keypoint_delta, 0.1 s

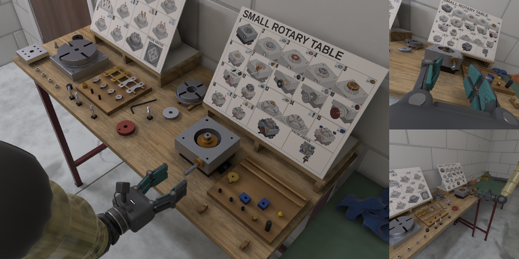R -57 717 522, 70 7 71, 71 0 -71, 58. Base. Camera 1650, 0 71 70, 100 0 0

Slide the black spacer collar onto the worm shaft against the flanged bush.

R492471508496535496496535496 B500500500
